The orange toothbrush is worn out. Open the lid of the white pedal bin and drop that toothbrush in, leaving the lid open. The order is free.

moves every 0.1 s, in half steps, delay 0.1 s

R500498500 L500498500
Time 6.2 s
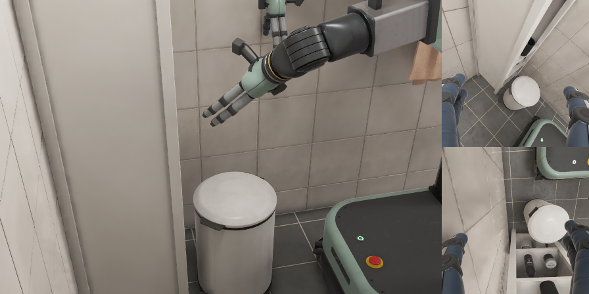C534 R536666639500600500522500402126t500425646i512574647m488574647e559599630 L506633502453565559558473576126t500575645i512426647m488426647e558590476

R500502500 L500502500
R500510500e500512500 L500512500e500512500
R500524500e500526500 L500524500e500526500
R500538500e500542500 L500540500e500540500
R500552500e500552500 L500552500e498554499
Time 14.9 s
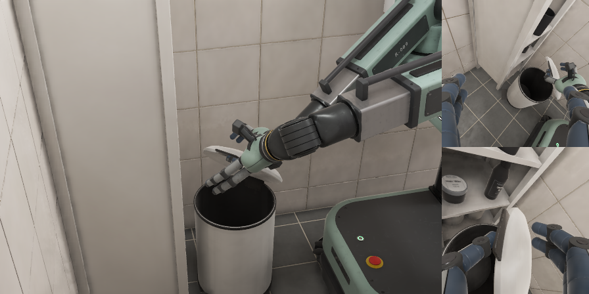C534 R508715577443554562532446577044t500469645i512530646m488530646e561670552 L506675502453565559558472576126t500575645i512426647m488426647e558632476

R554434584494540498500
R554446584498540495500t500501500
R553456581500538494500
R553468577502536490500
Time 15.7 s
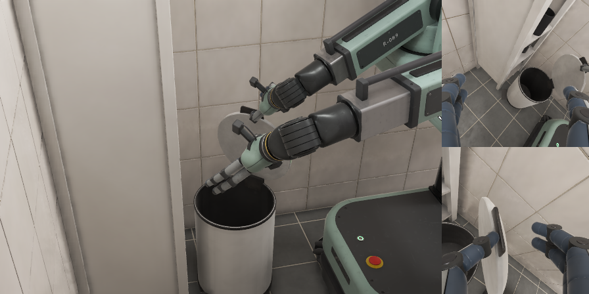C534 R527699605477559577559445559043t500469645i512530646m488530646e562653568 L506675502453565559558473576126t500575645i512426647m488426647e558632476

R530492539502518490500
R520492527501512492500t500499500
R512494515
R502494501
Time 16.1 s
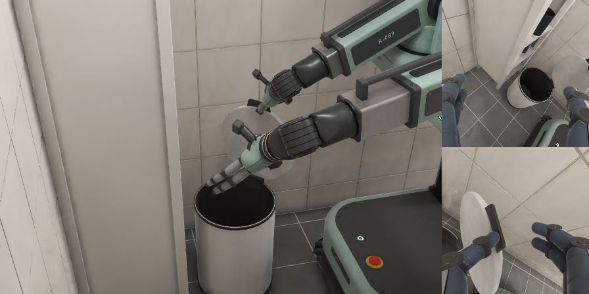C534 R533698612490560579562441552043t500469645i512530646m488530646e560652572 L506675502453565559558473576126t500575645i512426647m488426647e558632476

R496496492
R492496486
R492496488
R495496492
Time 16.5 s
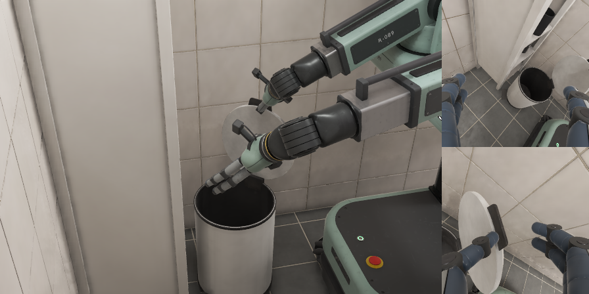C534 R533697611491560579562441552044t500469645i512530646m488530646e560651572 L506675502453565559558473576126t500575645i512426647m488426647e558632476

hold
hold
hold
R498492499t500494500i500506500m500506500
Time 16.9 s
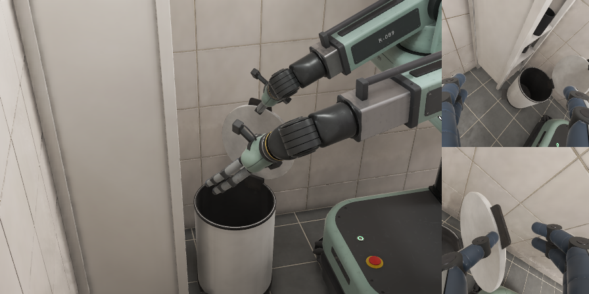C534 R533697610491560579562441552044t500469645i512530646m488530646e559651571 L506675502453565559558473576126t500575645i512426647m488426647e558632476

R493486495t500482500i500518500m500518500
R483478489497498503500t500480500i500521500m500521500
R468472484495494507500i500516500m500516500
R446468474492488510500
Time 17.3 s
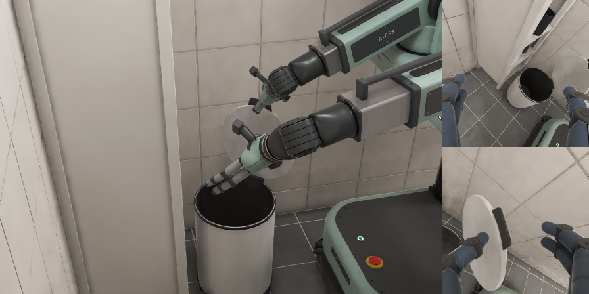C534 R531694609490561579562442553077t500452646i512546647m488546647e558649570 L506675502453565559558473576126t500575645i512426647m488426647e558632476

R427466467491482514500
R410468460487476519500
R398470460485472522500
R390474457483470523500
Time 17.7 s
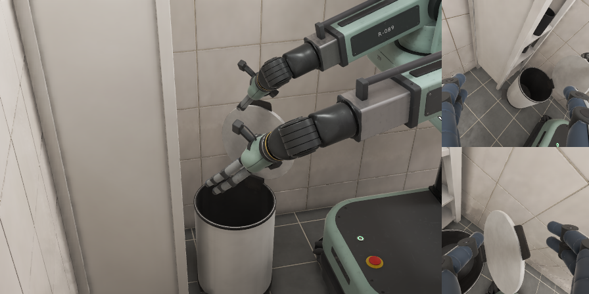C534 R518689603477564573560451563085t500448645i512551647m488551647e554644568 L506675502453565559558473576126t500575645i512426647m488426647e558632476

R389476455485468524500
R387478454487468525500
R388478457489468524500
R386480462493470525500
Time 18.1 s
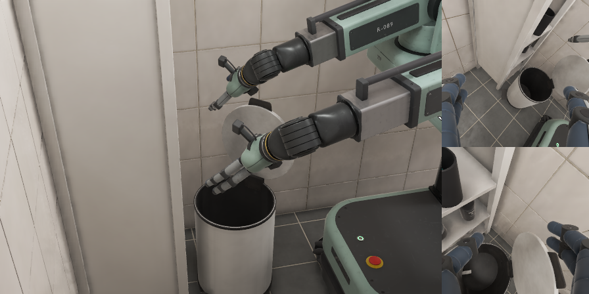C534 R498685595455565561553465577086t500448645i512551647m488551647e548640567 L506675502453565559558473576126t500575645i512426647m488426647e558632476

R385480470498472527500
R384480479506476530500
R389480484510478531500
R393482490516480532500
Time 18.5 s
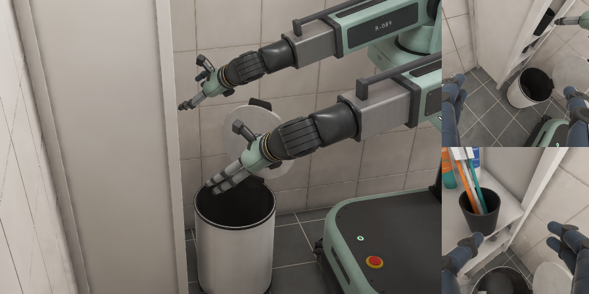C534 R477682590437557553546472585086t500448645i512551647m488551647e539641566 L506675502453565559558473576126t500575645i512426647m488426647e558632476

R401484496518484532500
R418486497517488528500
R436486500515492523500
R457488501511496517500
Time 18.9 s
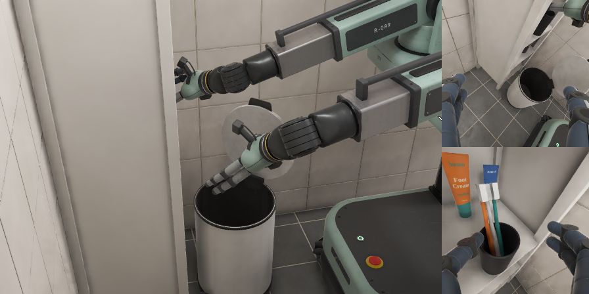C534 R460678589424540551543472586086t500448645i512551647m488551647e530647565 L506675502453566559558473576126t500575645i512426647m488426647e558632476

R473492503508498512500
R487494501
hold
hold
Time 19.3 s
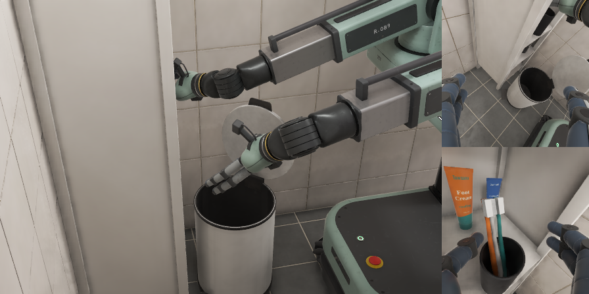C534 R456677589421532552544470585086t500448645i512551647m488551647e526650565 L506675502453565559558473576126t500575645i512426647m488426647e558632476

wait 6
Ri500484500m500484500
Ri500487501m500487501
Ri500483499m500483499
Ri500484498m500484498
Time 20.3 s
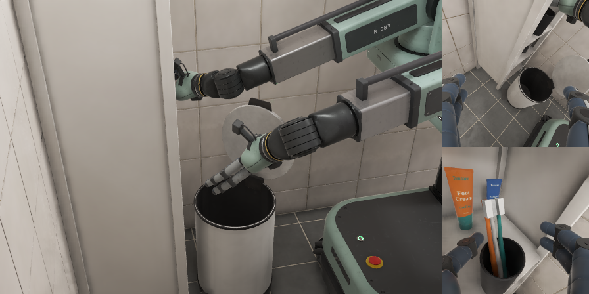C534 R456677589421532552544470585076t500448645i512541647m488541647e526650565 L506675502453565559558473576126t500575645i512426647m488426647e558632476

Ri500484497m500484497
Ri500484496m500484496
Ri500484496m500484496
Ri500485495m500485495
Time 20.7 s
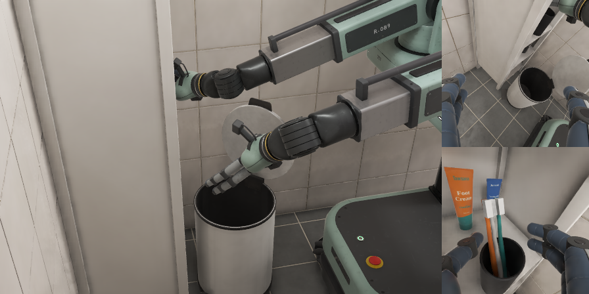C534 R456677589421532552544470585056t500448645i512521644m488521644e526650565 L506675502453565559558473576126t500575645i512426647m488426647e558632476

Ri500485494m500485494
Ri500486494m500486494
Ri500488495m500488495
Ri500489495m500489495
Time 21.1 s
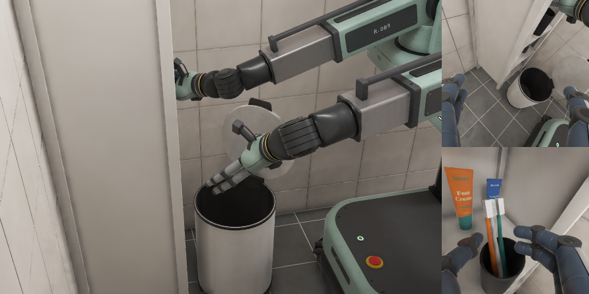C534 R456677589421532552544470585039t500448645i512504637m488504637e526650565 L506675502453565559558473576126t500575645i512426647m488426647e558632476

Ri500490495m500490495
Ri500491496m500491496
R498498499
R490500498500498500500
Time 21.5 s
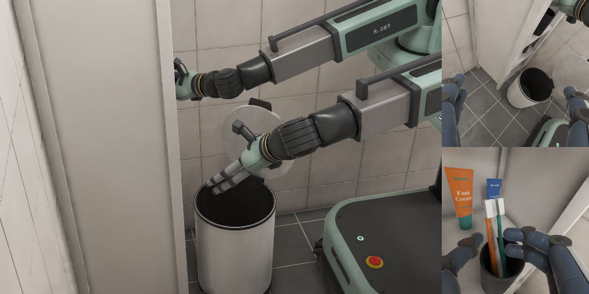C534 R456677589421532552544470585028t500448645i512493632m488493632e526650565 L506675502453565559558473576126t500575645i512426647m488426647e558632476

R482504498
R473510498
R469512497
R471512498
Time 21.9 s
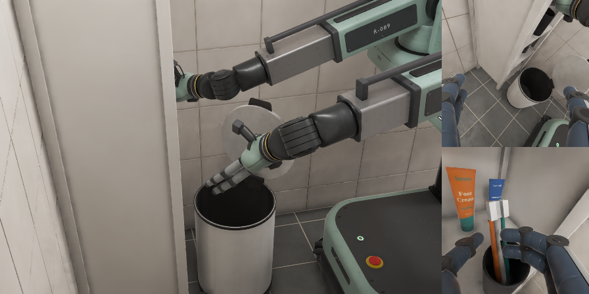C534 R452678588420532551543470585025t500448645i512491631m488491631e524651565 L506675502453565559558473576126t500575645i512426647m488426647e558632476

R475508499
R481506499
R487502500
hold
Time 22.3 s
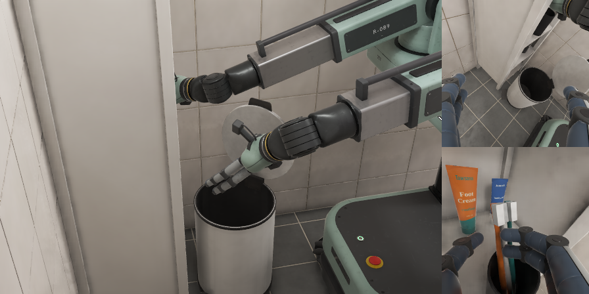C534 R448680588421532551543470585026t500448645i512491631m488491631e519653564 L506675502453565559558473576126t500575645i512426647m488426647e558632476

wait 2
Rt500499500
Rt500510501
Rt500512502
Rt500512501
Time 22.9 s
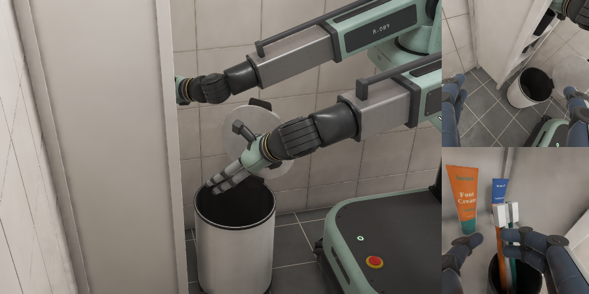C534 R448680588420532551543470585025t500449646i512491631m488491631e519653564 L506675502453565559558473576126t500575645i512426647m488426647e558632476

Rt500512501
Rt500511500
hold
Rt500505500
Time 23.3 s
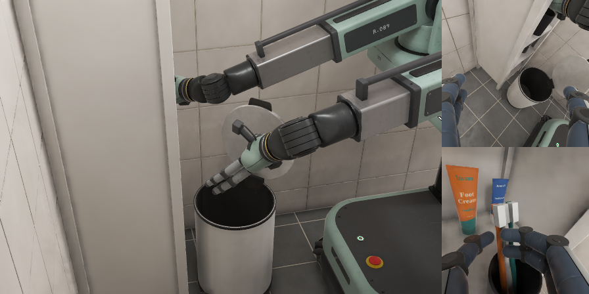C534 R448680588420532551543470585009t500464647i512491631m488491631e519653564 L506675502453565559558473576126t500575645i512426647m488426647e558632476

Rt500504499
hold
Ri500499499
Rt500504499i500498499
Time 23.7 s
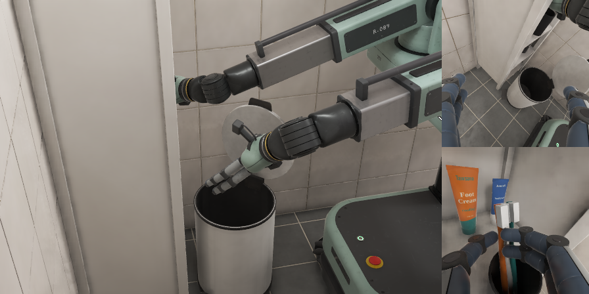C534 R448680588420532551543470585006t500468647i512491632m488491631e519653564 L506675502453565559558473576126t500575645i512426647m488426647e558632476

Ri500497498
Rt500505499
R500496500
R500490500499500502500
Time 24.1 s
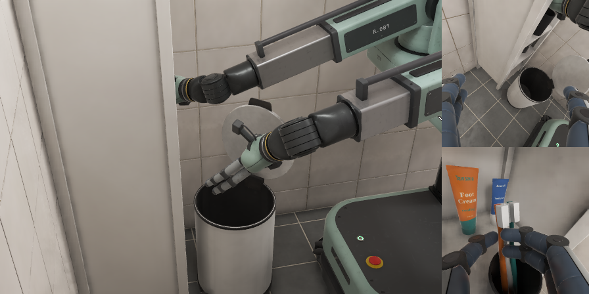C534 R448680588420532551543471585005t500469647i512491631m488491631e519653564 L506675502453565559558473576126t500575645i512426647m488426647e558632476

R503476499499498504500
R505462498498496506500
R511444500495492509500
R513426505491488514500i500499500
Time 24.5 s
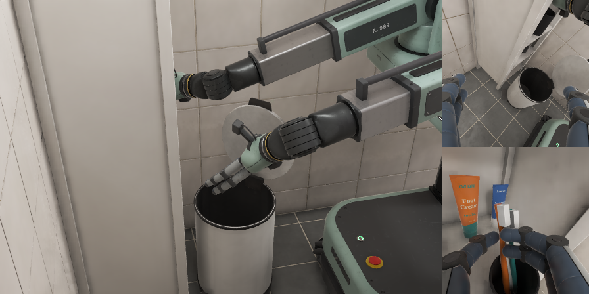C534 R448676588419531550543472586004t500469646i512490631m488491632e520651564 L506675502453565559558473576126t500575645i512426647m488426647e558632476

R515416510489482517500m500499499
R517412513487474519500
R516416514487468519500m500498498
R517422517487464517500
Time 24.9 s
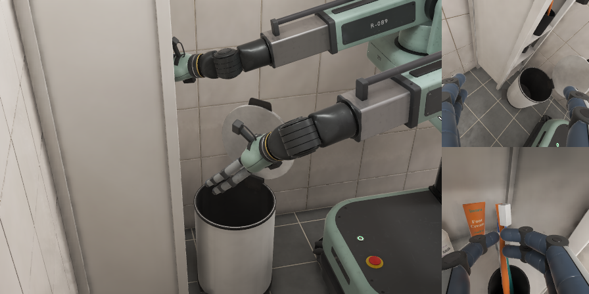C534 R450662589411526538534482592004t500469646i512491632m488491631e527642571 L506675502453565559558472576126t500575645i512426647m488426647e558632476

R516436514488466515500i500498498m500497498
R513452511491472512500
R508470507495482507500
R503484503
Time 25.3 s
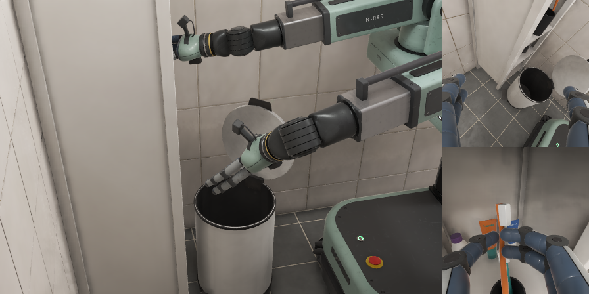C534 R452651591404520519517491598004t500469646i512490631m488490630e535635583 L506675502453565559558473576126t500575645i512426647m488426647e558632476

hold
hold
R500498500499500502500
hold
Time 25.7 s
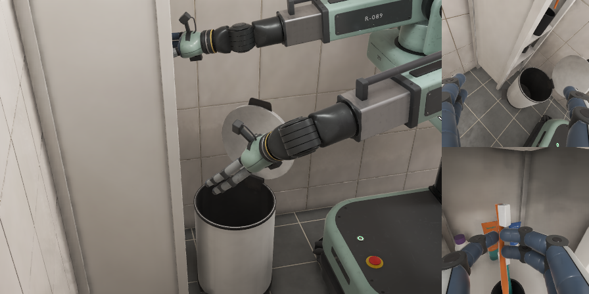C534 R453650591403519517515491598003t500469646i512490631m488490630e536634585 L506675502453565559558473576126t500575645i512426647m488426647e558632476

R500498500
hold
R500498500498500499500
R503498497496500499500
R508500495491502497500
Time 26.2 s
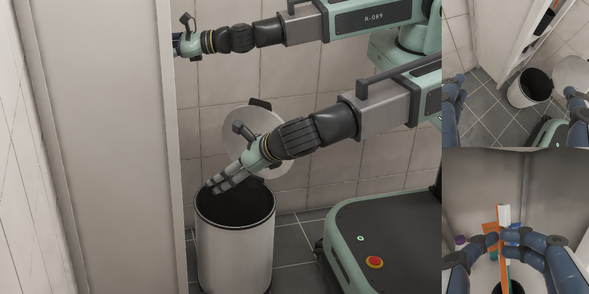C534 R453650591403519517515492598003t500469646i512490631m488490630e536634585 L506675502453565559558473576126t500575645i512426647m488426647e558632476

R519502490485504494500
R526504486477506492500
R534506483470508489500
R541508481465510485500
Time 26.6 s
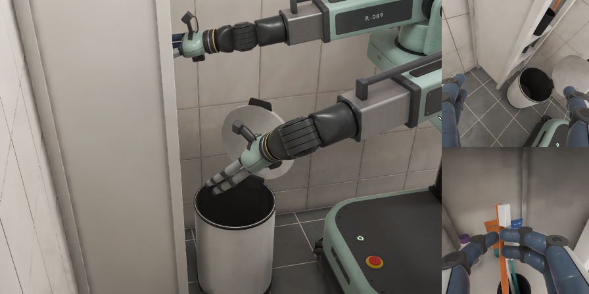C534 R455651589404523517517499599003t500469646i512490631m488490630e538633584 L506675502453565559558473576126t500575645i512426647m488426647e558632476

R551514478463512480500
R560522477463514478500
R567536480469516474500
R572548484477518470500
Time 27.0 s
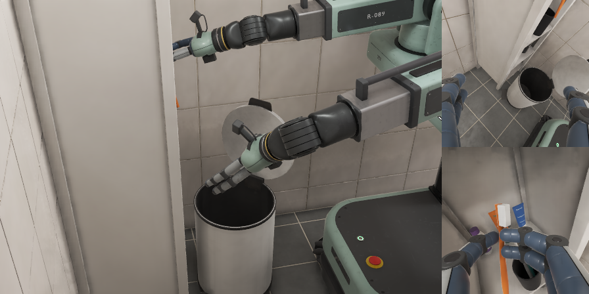C534 R464653586408536517524518595003t500469646i512490631m488490630e543629581 L506675502453565559558473576126t500575645i512426647m488426647e558632476

R576560485487520467500
R581572487495518466500
R584586491504516467500
R587596496510514467500
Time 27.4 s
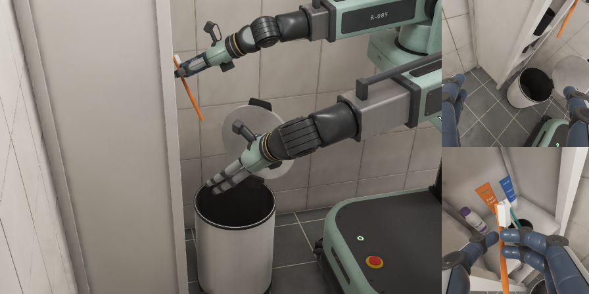C534 R477664583419554522538522590003t500469646i512490631m488490630e550628577 L506675502453565559558473576126t500575645i512426647m488426647e558632476

R581602500518510468500
R573604506522504470500
R562608506525498473500
R554614505526494476500
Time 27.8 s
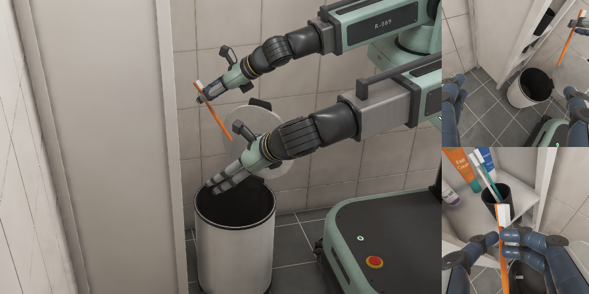C534 R491681583431565532547506588003t500469646i512490631m488490630e556636573 L506675502453566559558473576126t500575645i512426647m488426647e558632476

R542618503527490478500
R531622503527486480500
R520626503524484481500
R511628504523480485500
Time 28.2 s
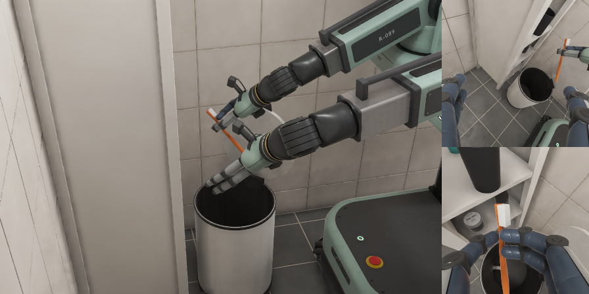C534 R499702584438568539541486590003t500469646i512490631m488490630e558651569 L506675502453566559558473576126t500575645i512426647m488426647e558632476

R507628505520478486500
R507628505519478488500
R503628503517476489500
R500628500514476490500
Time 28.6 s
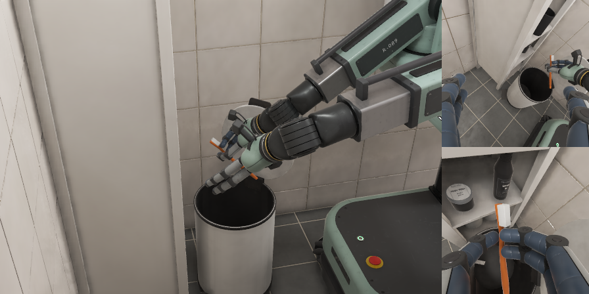C534 R501724585439568541529470591003t500469646i512490631m488489630e557670569 L506675502453566559558473576126t500575645i512426647m488426647e558632476

R492624497512476490500
R491618497512478492500
R492604497509480493500
R496586499508484495500
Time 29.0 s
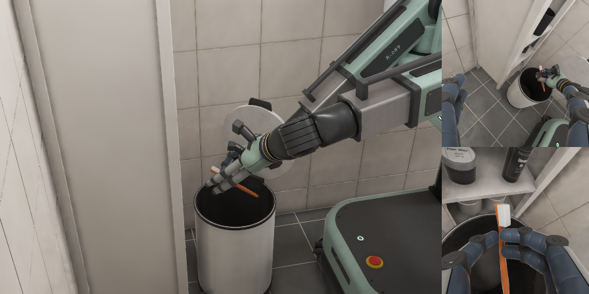C534 R500746585437568538514461591003t500469646i512490631m488489630e556689569 L506675502453566559558473576126t500575645i512426647m488426647e558632476

R498560499506488496500
R498540499503492497500
R499520497
R499508497501498498500
